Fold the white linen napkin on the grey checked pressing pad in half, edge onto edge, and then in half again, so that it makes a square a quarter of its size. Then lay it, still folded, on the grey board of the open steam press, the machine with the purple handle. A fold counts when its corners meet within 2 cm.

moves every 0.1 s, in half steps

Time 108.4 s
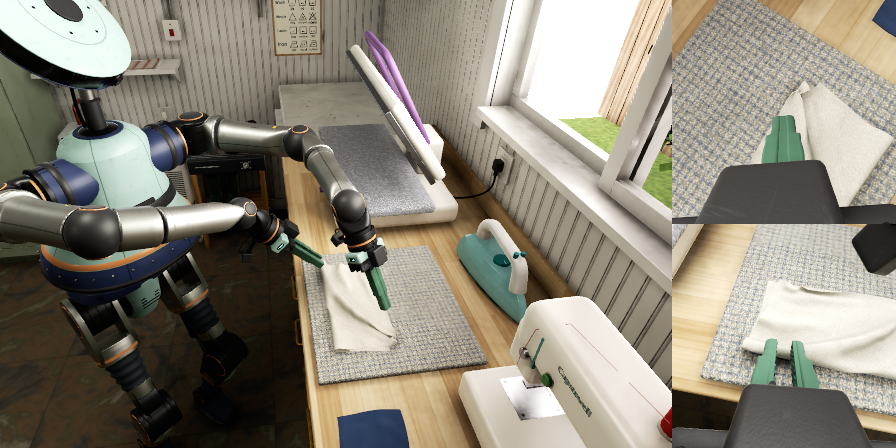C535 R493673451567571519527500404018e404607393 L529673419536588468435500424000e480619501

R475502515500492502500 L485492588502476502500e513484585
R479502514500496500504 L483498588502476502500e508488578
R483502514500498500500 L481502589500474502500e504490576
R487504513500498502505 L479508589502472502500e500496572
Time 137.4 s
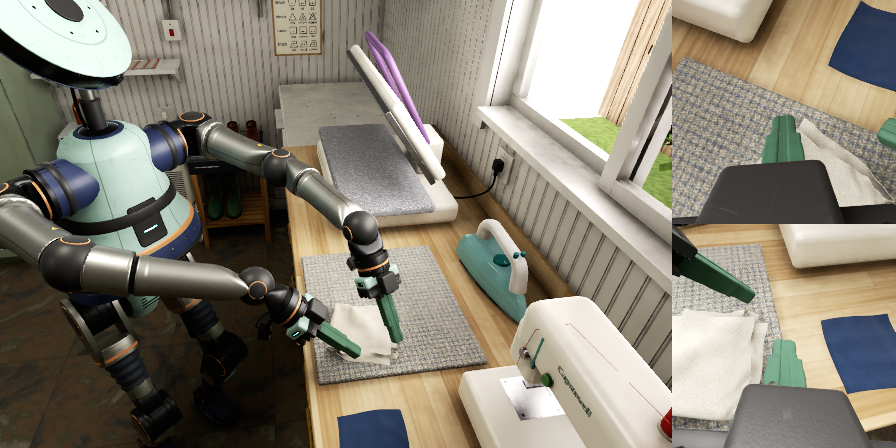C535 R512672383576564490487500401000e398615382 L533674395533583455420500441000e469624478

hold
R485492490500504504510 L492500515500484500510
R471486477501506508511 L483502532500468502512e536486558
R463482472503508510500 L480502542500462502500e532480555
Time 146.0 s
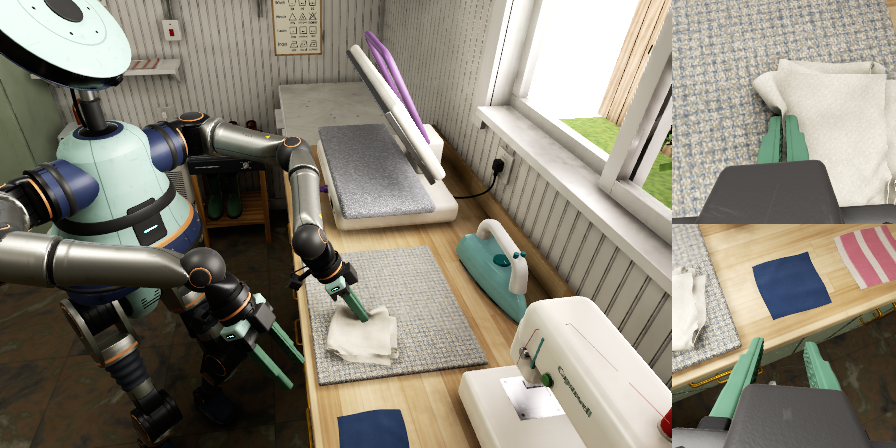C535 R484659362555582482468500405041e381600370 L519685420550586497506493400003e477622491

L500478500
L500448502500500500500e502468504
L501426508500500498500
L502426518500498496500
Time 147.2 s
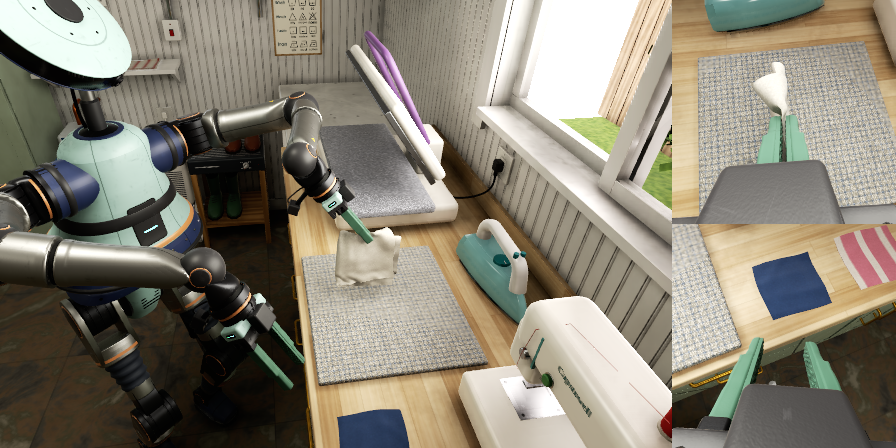C535 R485659362555582482468500405041e381600370 L521645443562578496508489401003e480603515

L497444563503498494500
L493444567505498493500
L492446571505498493500
L492450573505498493500e487480564
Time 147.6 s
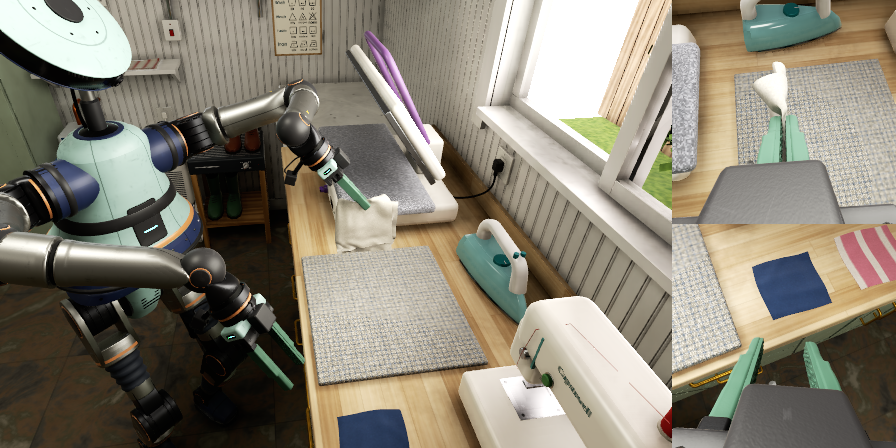C535 R485660362555582482468500405041e381600370 L519633458567575499508492401003e479599528

L494458575503498494500
L496464577504498496500
L498474579502498496500
L503482580
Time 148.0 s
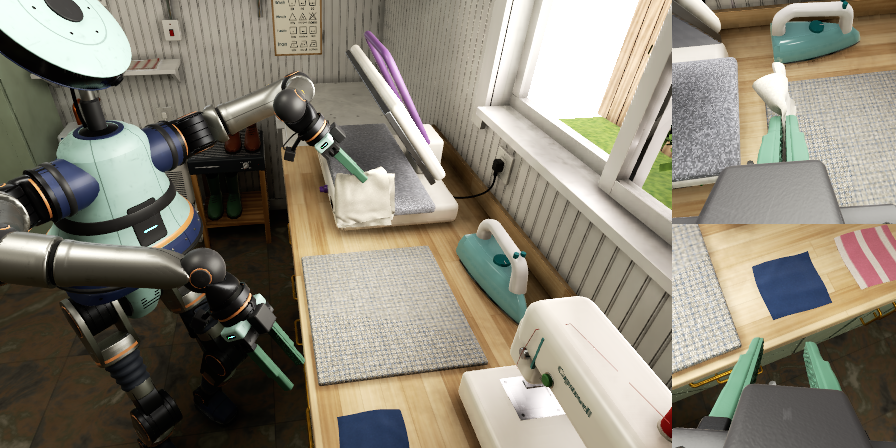C535 R485660362555582482468500405041e381600370 L519626475569572501509492401003e475598542

L509492584500498498500
L515498587498498498500
L520500588496500498500
L524500592494500499500
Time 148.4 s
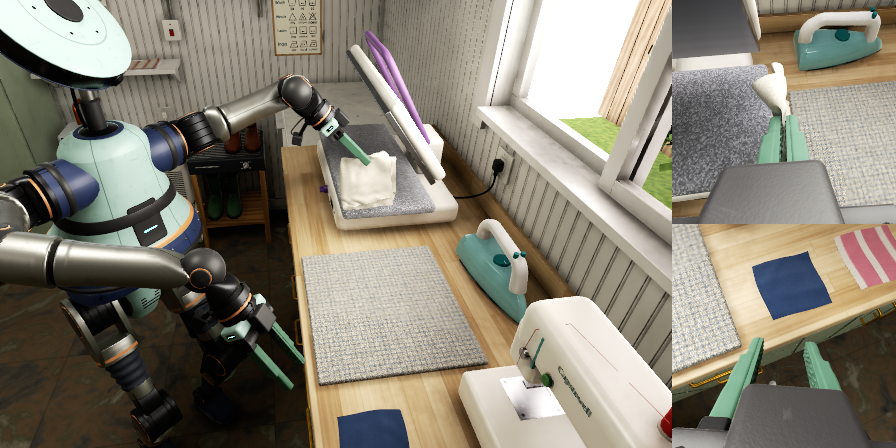C535 R485660362555582482468500405041e381600370 L522625494570571499509490401003e470606559

L528500594494500499500
L530500591494500499500
L518500558496500500500
hold
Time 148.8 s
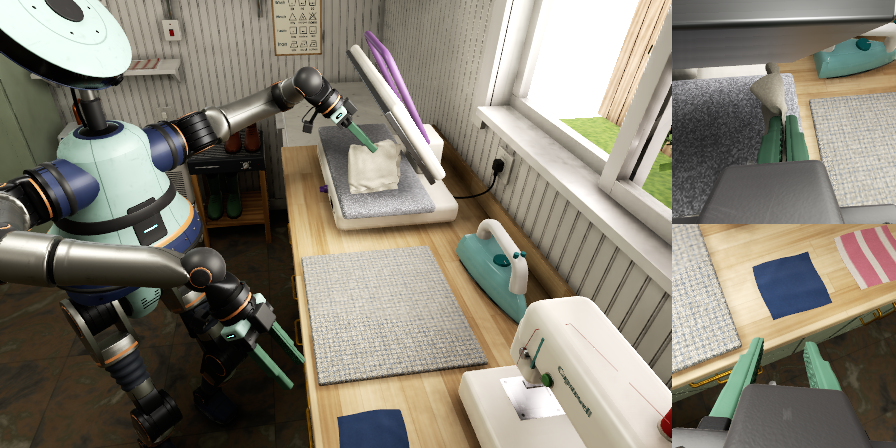C535 R485659363555582482468500405041e381600369 L527625510570571496509486401003e462614571

hold
hold
hold
hold
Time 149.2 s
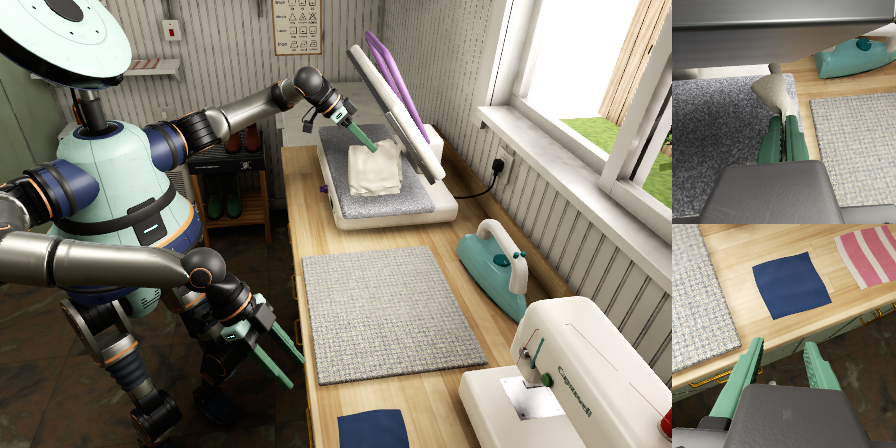C535 R485660362555582482468500405041e381600370 L527625509571571497509486401003e462614571

L500500500
hold
hold
hold
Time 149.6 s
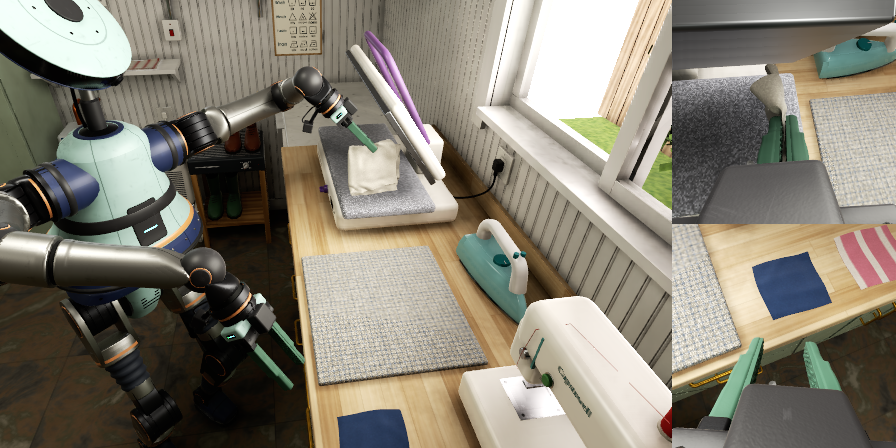C535 R485660362555582482468500405041e381600370 L527625509571571497509486401003e462614571

hold
hold
hold
hold
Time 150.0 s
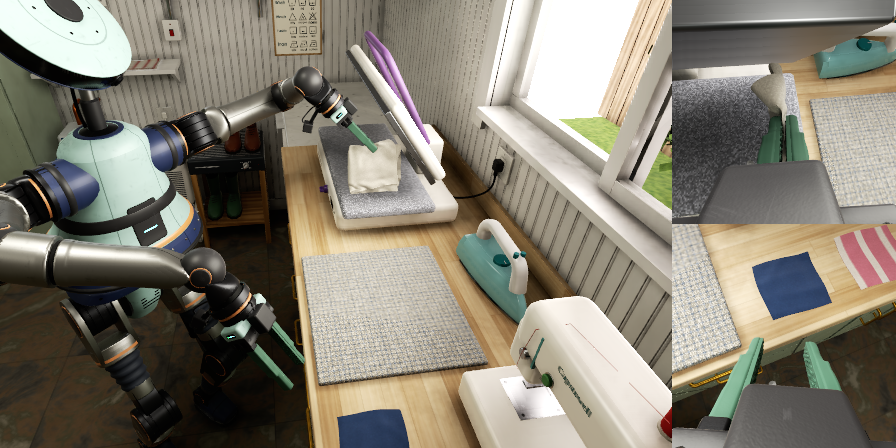C535 R485660362555582482468500405041e381600370 L527625509570571497509486401003e462614571

hold
hold
hold
hold
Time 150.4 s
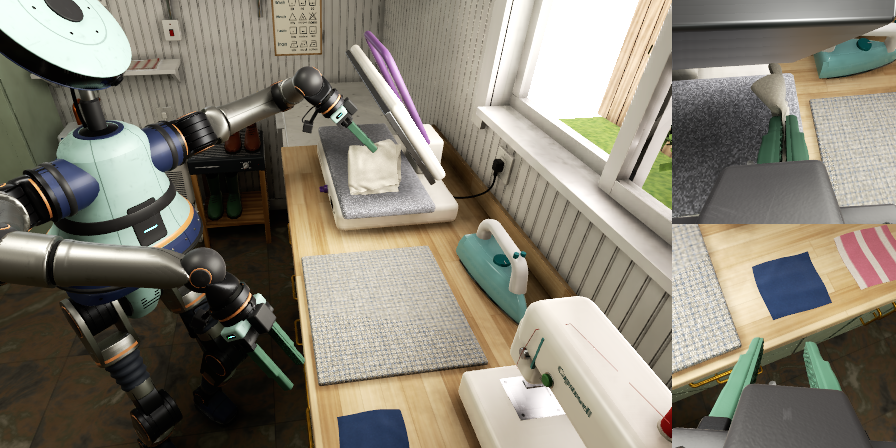C535 R485660362555582482468500405041e381600370 L527625509570571497509486401003e462614571

hold
hold
hold
hold
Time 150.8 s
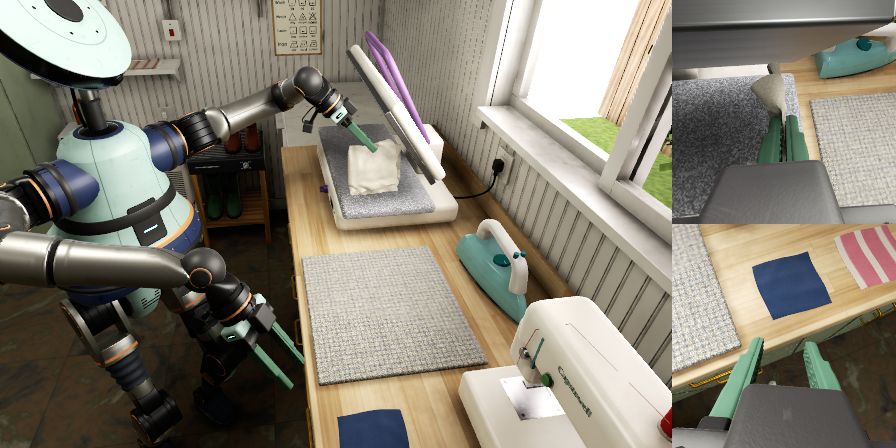C535 R485660362555582482468500405041e381600370 L527625509570571497509486401003e462614571

hold
hold
hold
hold
L502518514494500499500
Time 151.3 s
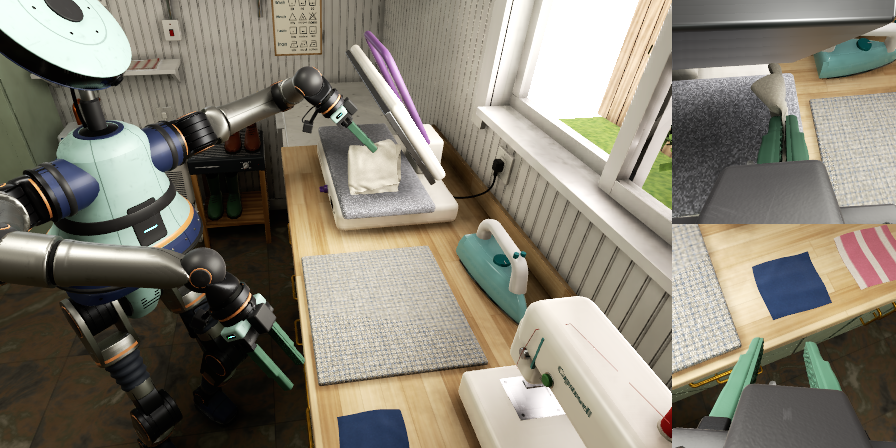C535 R485660362555582482468500405041e381600370 L527625509570571497509486401003e462614571

L503536530488500497500
L502546540486500498500
L500544540486500498500
L498544540482500498500
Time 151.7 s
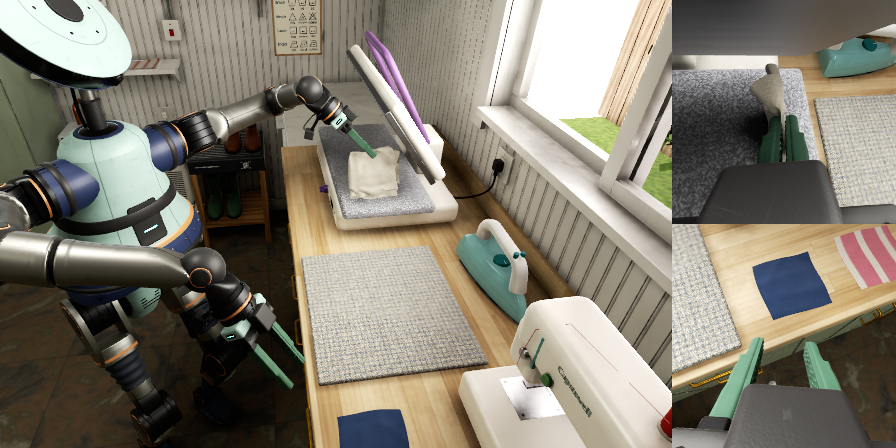C535 R485660362555582482468500405041e381600370 L527634517572569490509477403003e453622580

L497546547478500498500e430554542
L497546551474500497500e423562536
L500544552473500495500
L498544553477500496500
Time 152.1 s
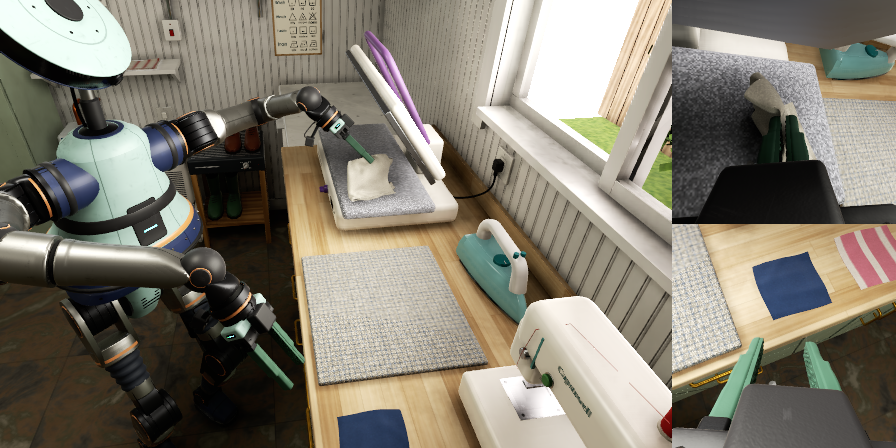C535 R485659362555582482468500405041e381600370 L527644527574564478508460409003e437633587

L497544551484500498500
L499542548
L499540544498500500500
L497536543e464520504
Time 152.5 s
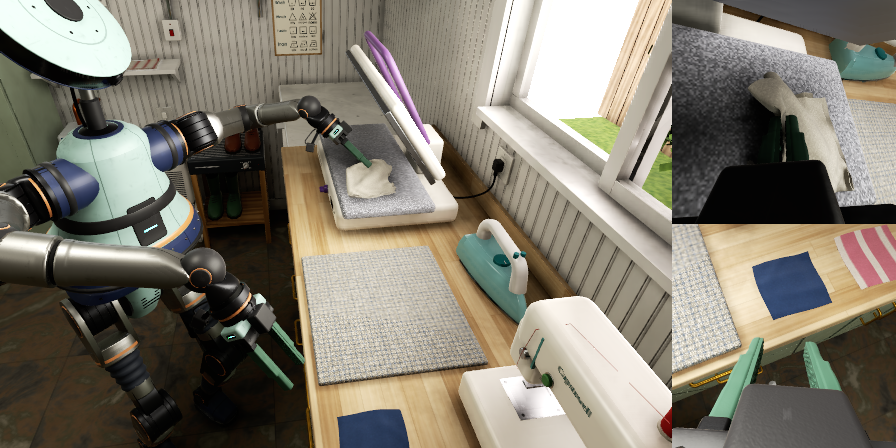C535 R485660362555582482468500405041e381600370 L527653538574561473507453412003e425639590

L496534541e470520501
L499520524
L501506508
hold
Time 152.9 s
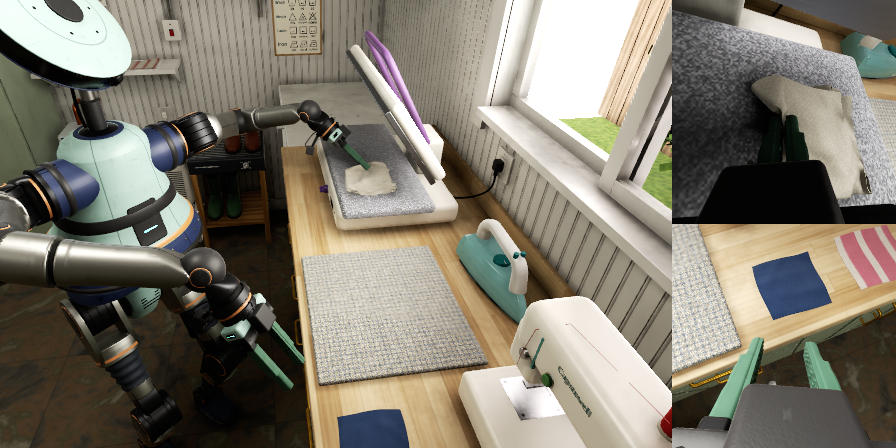C535 R485660362555582482468500405041e381600370 L527657543574562473507453412003e421642590

hold
hold
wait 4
L500498500500500500523
hold
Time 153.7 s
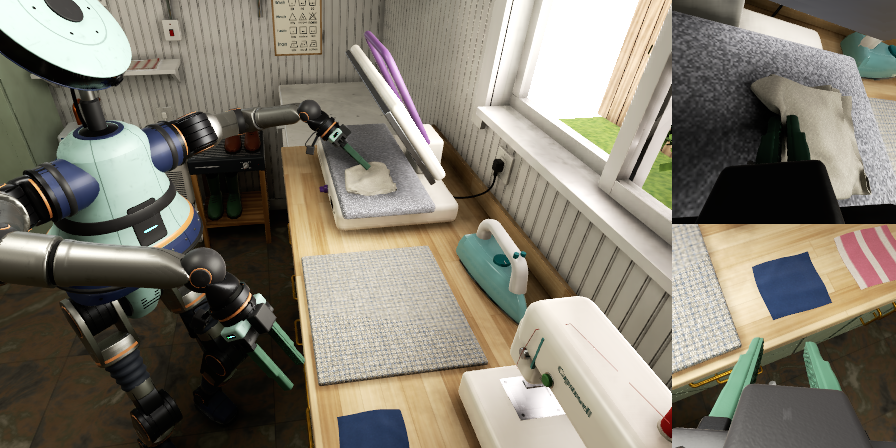C535 R485660362555582482468500405041e381600370 L527657543574562473507453412009e421642590

hold
hold
hold
hold
L500500504
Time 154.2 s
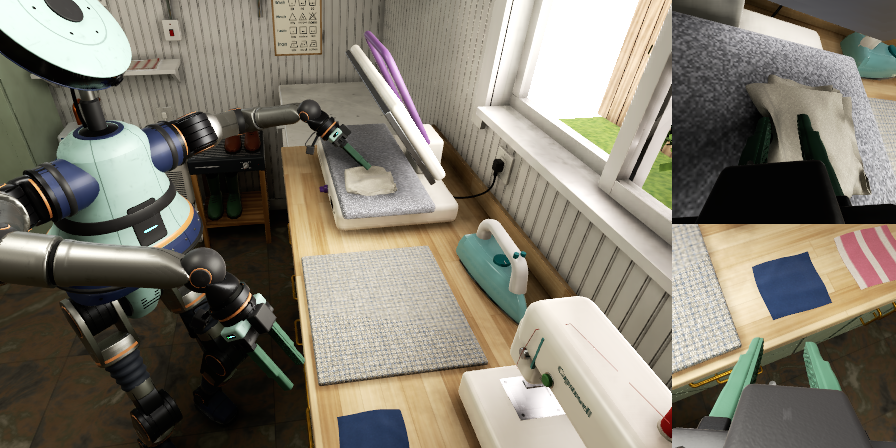C535 R485660362555582482468500405041e381600370 L527657543574562473507453412026e421642590

L497496512
L489484531
L478466553
L464454558500500500504e468512499
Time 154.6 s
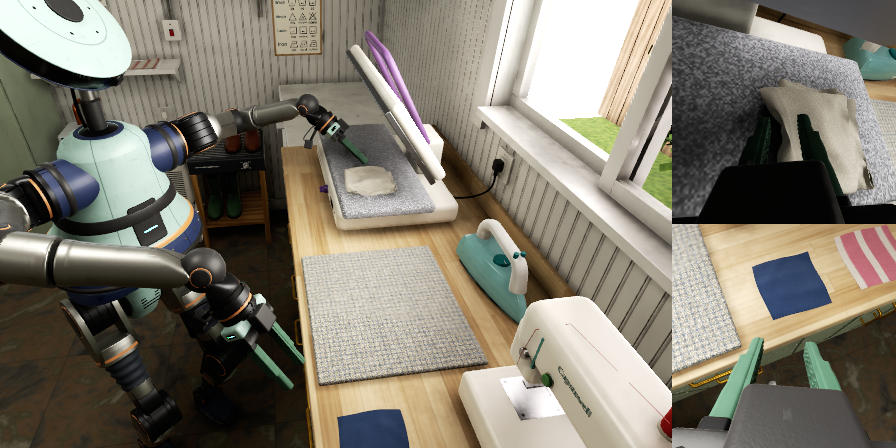C535 R485660362555582482468500405041e381600370 L524653550574562473508453412026e418642590

L451448548e468516497
L443446532500500500506
L436444525
L427442514500500500504
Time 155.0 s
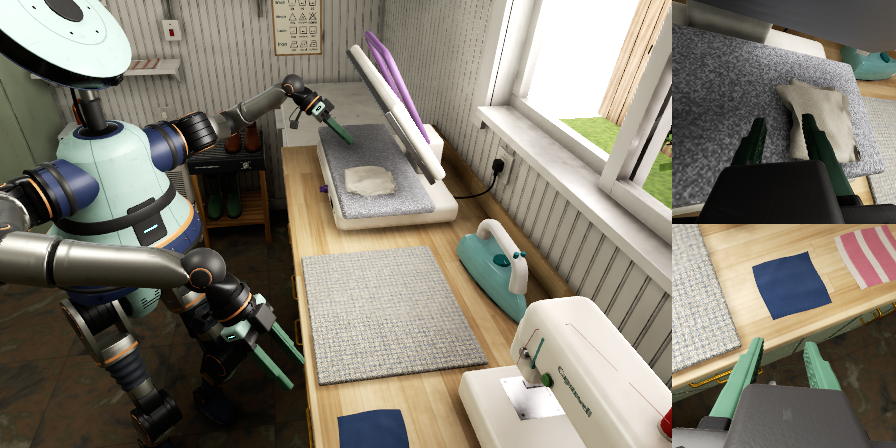C535 R485660362555582482468500405041e381600370 L512642558574561474507453412035e411645590

L418438501
L433452493500500502500e484502500
L467476493
hold
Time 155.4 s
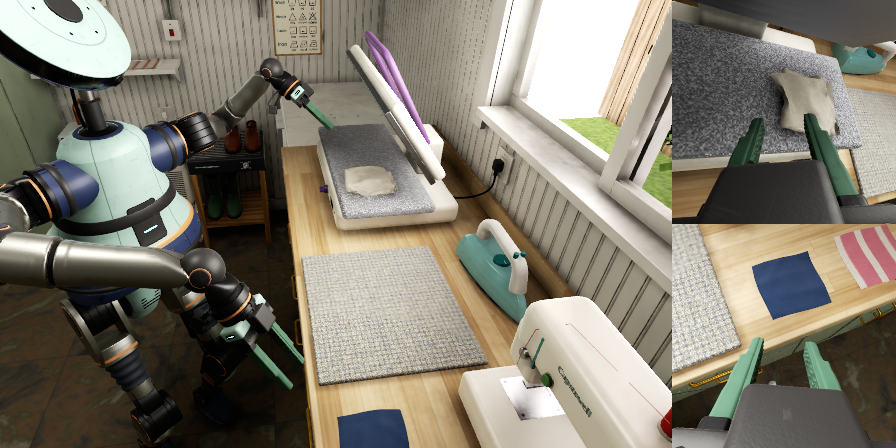C535 R484660362555582482468500405041e381600370 L499632558574562474508453412039e406645590

hold
hold
L523510471510502503497
L544522445521502506496
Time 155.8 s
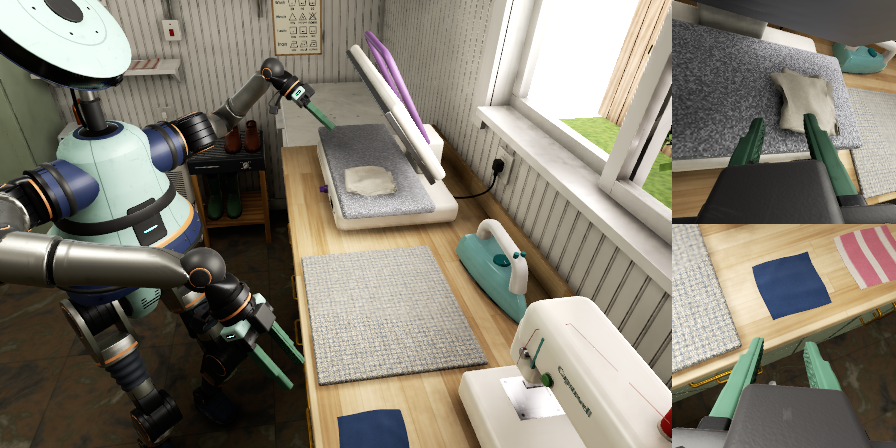C535 R484659362555582482468500405041e381600370 L501633556573563475508456411036e408643591

L553526434525502507500
L551526436525504507497e583450501
L552526438525504507500e588454495
L554526440525502505500e589452486
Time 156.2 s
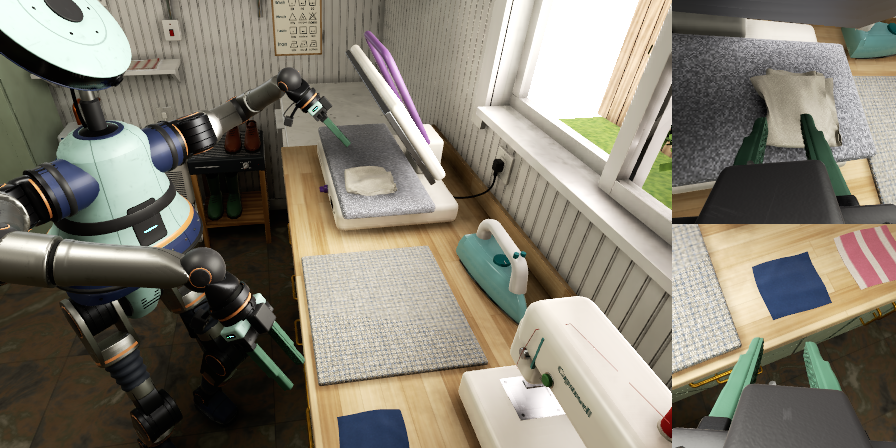C535 R485659362555582482468500405041e381600370 L512638542569571486507473404032e425632592

L554526442525502505500e592454476
L552526444525502505495e589462470
L553526448523502506500e588468460
L553526448523502506500
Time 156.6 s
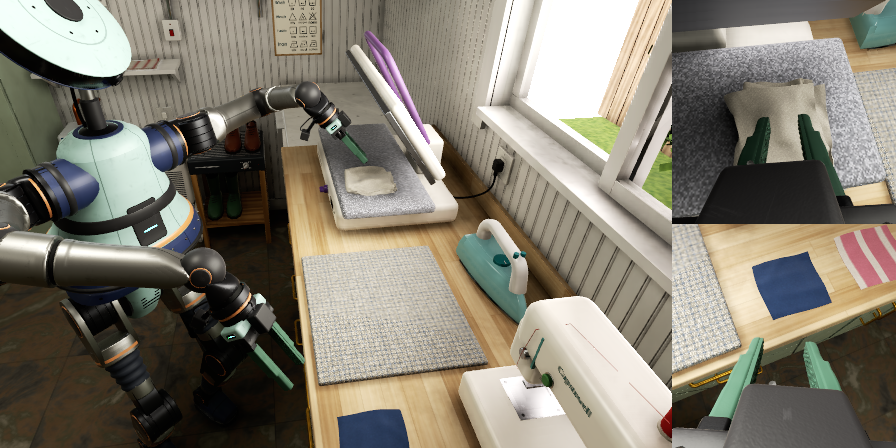C535 R485660362555582482468500405041e381600370 L524644530566575498507491401027e445623585

L553528448523502506500
L553528450523504506496
L553528452521504506500
L550524458519502506500
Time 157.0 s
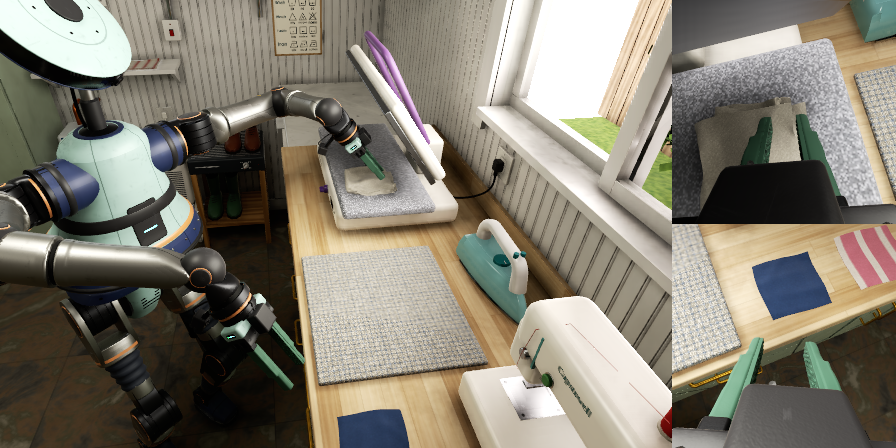C535 R485660362555582482468500405041e381600370 L536650519562578509505508400023e461619572

L529516475512502503500
L511506491
hold
hold
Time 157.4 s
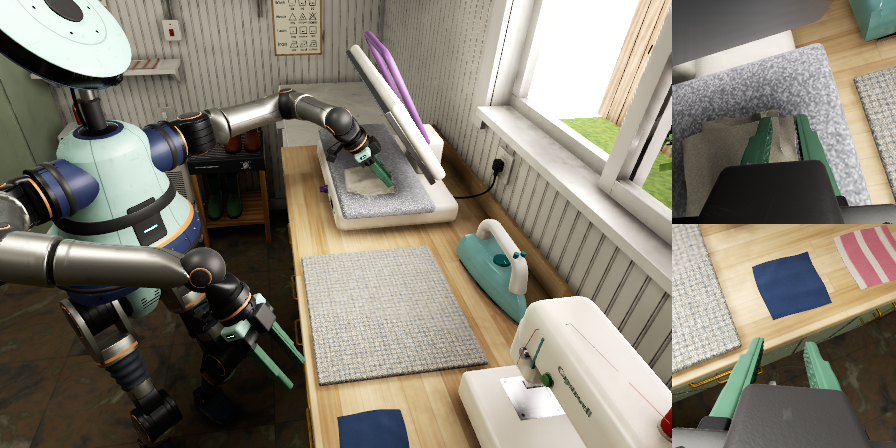C535 R484659362555582482468500405041e381600370 L540652515561578513504514401023e466618567

L510518499
L520536498
L520540500
L510530501
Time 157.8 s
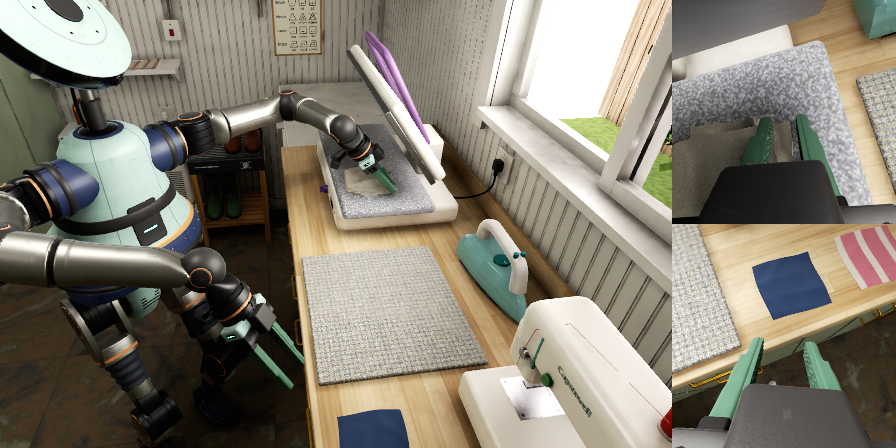C535 R485660362555582482468500405041e381600370 L543658515561578513504514401023e467619566

L502520500
L500514500
hold
hold
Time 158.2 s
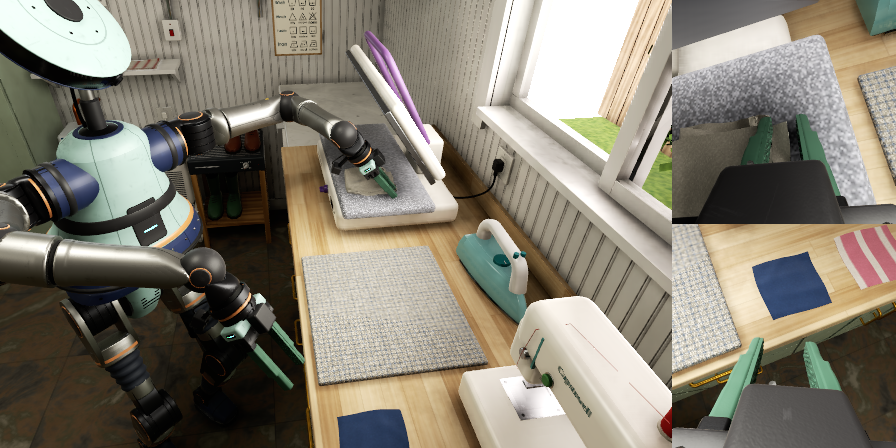C535 R484660362555582482468500405041e381600370 L543661515561578513504514401023e467620566

hold
L500502504500498500495
L501502506500498500490
L501502508
L501502508500500500493
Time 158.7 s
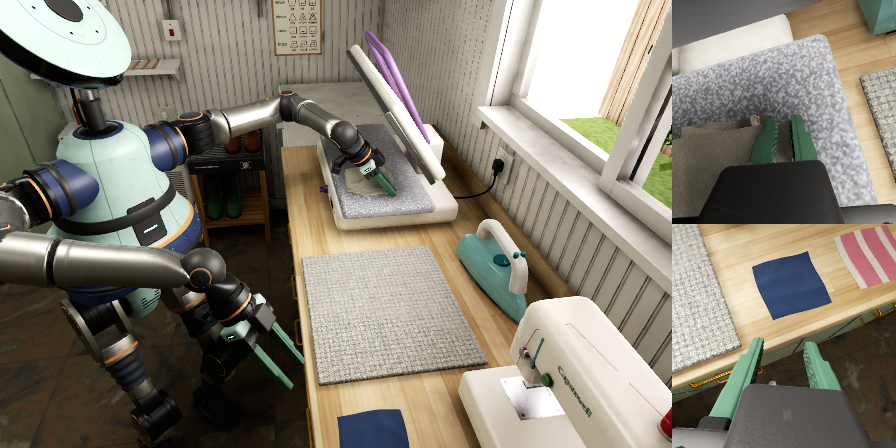C535 R485660362555582482468500405041e381600370 L543661516561578513504513401014e466620567

L499500508500500502493
L499500506
L500500504500500500495
hold
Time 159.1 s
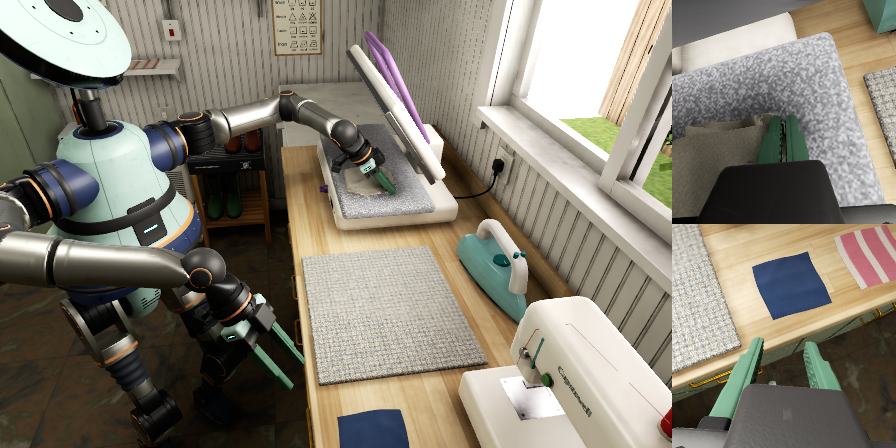C535 R485660362555582482468500405041e381600370 L543661517561578513504513401002e466620567

hold
L500500500496500500500
L500498500492500499500
L500498500488500499500
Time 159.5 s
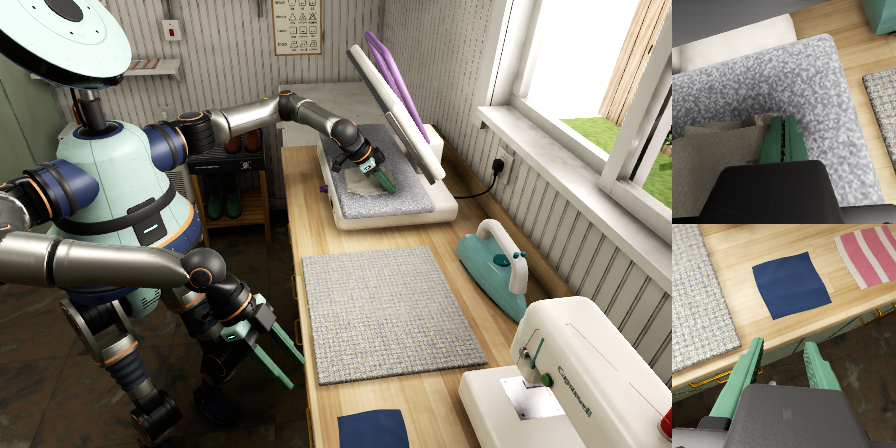C535 R485660362555582482468500405041e381600370 L543661517561578511504511401001e465620568

L500500500484500500500
L500500500480500498500
L500498500476500499500
L500498500472500499500
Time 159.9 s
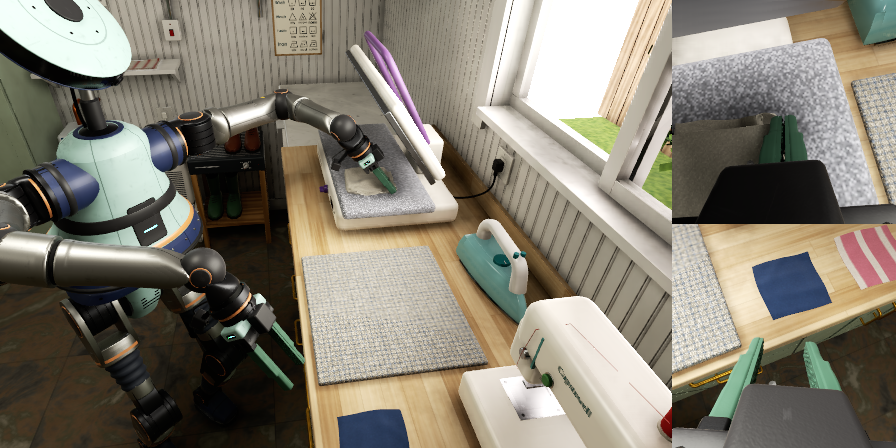C535 R485660362555582482468500405041e381600370 L543661517562579500504496400001e461620572

L500498500468500499500
L500498500468500497500
L500498500480500498500
hold
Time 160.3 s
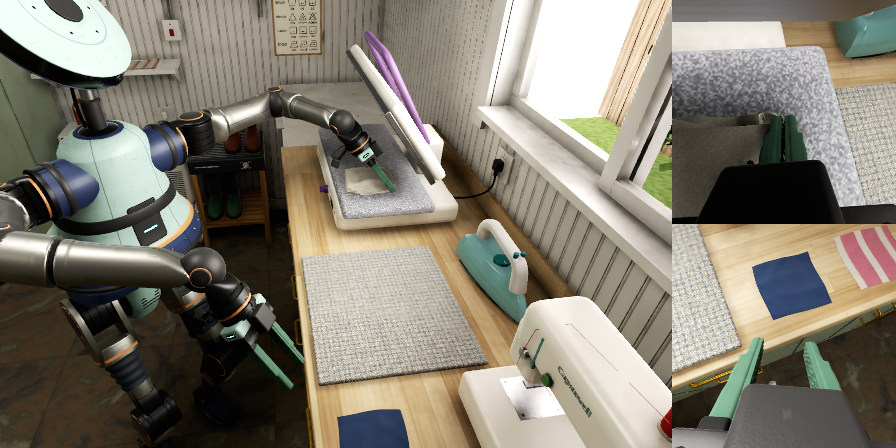C535 R484659362555582482468500405041e381600370 L543660517563576484504476403001e456621577

hold
hold
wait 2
L500502502
hold
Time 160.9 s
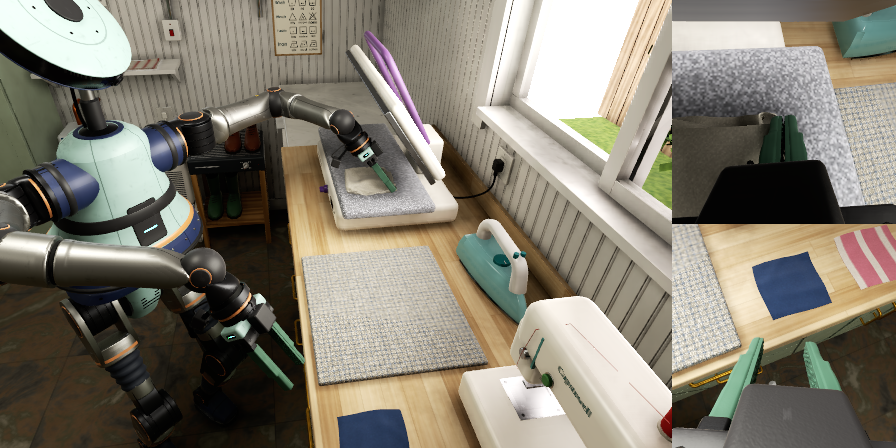C535 R485660362555582482468500405041e381600370 L543661517562576484504476403001e455621578

hold
hold
L500500496500500500513
L499498492
hold
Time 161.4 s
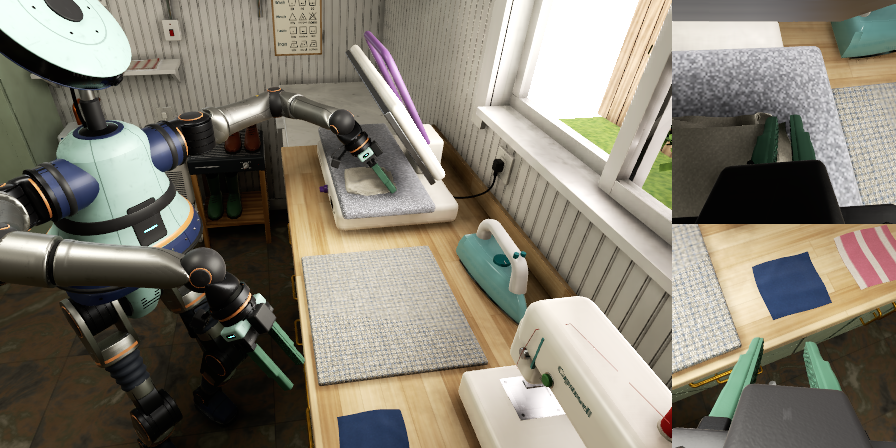C535 R485660362555582482468500405041e381600370 L543660516563576484504476403014e456621577

L500496498
L492486501
L482474502
L480470504502500500500
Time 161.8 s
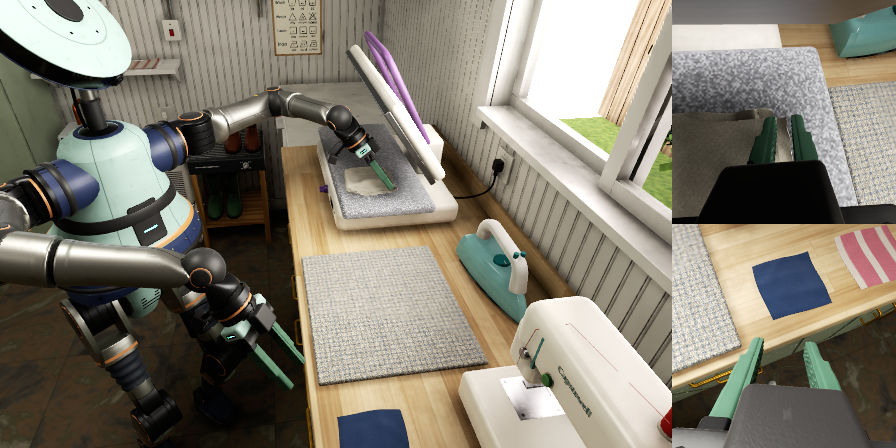C535 R485660362555582482468500405041e381600370 L540657517563576484504476403014e455621578

L484472504506500501500
L488476501512500501500
L490480499518500500500
L494482501524500501500
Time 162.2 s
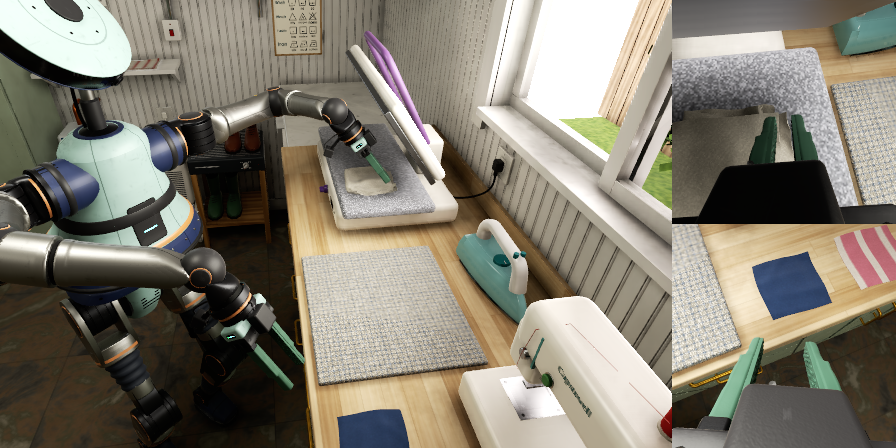C535 R485660362555582482468500405041e381600370 L538652517562578492504486401014e456620577

L496484500526500501500
L498492500516500500500
hold
hold
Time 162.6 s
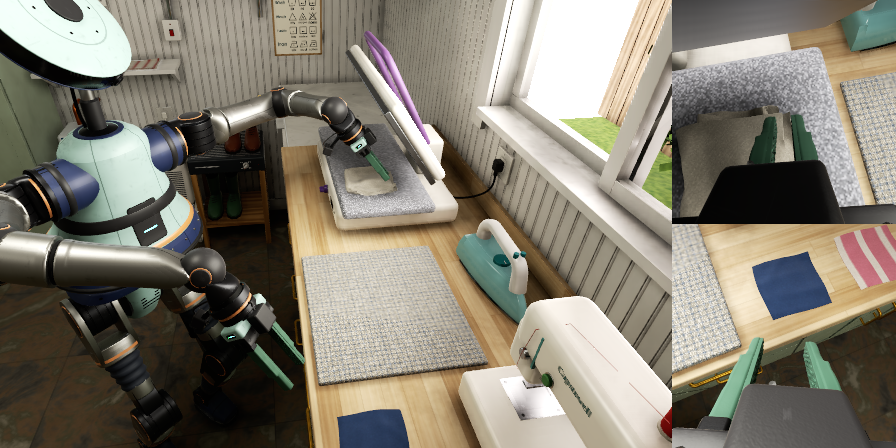C535 R485660362555582482468500405041e381600370 L537650517562578500504496400014e459620574

hold
hold
hold
L500502498
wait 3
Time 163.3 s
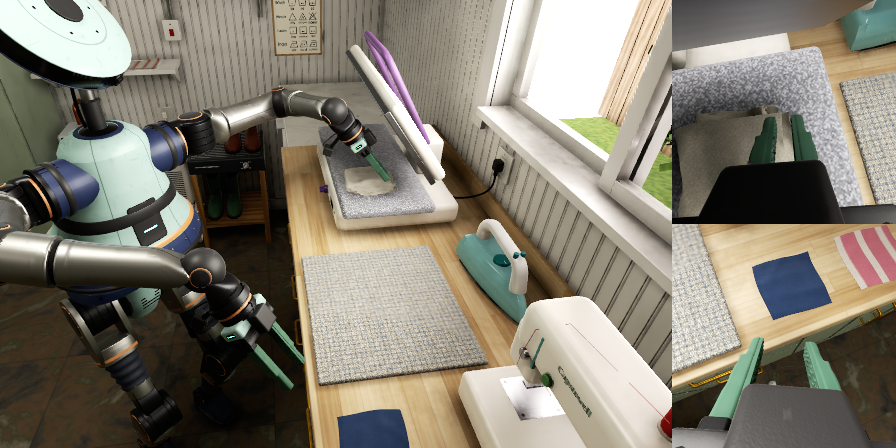C535 R485660362555582482468500405041e381600370 L537650517562578500504496400014e460620574

L509504489514500502496
L518508478528500503493
L522512476530500501500e543490449
L518516482524500499495e533488456
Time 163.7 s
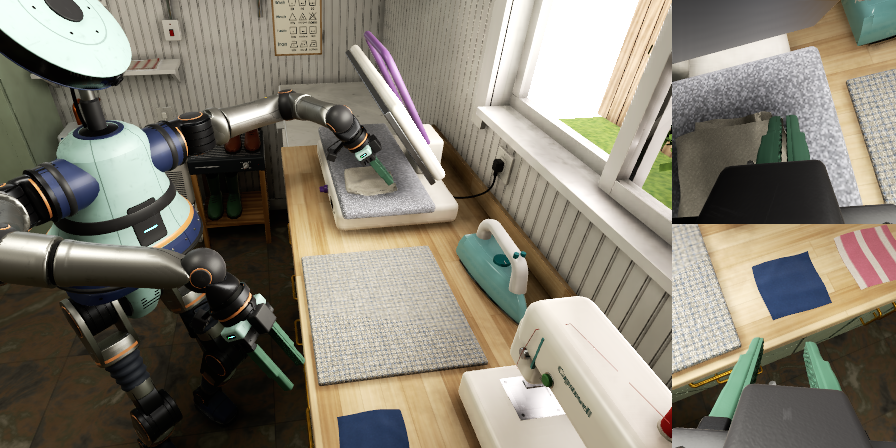C535 R485660362555582482468500405041e381600370 L540652513561578512504512401004e467618566

L515518488516500500500
L513524491512500501500
L512532495
L510534499
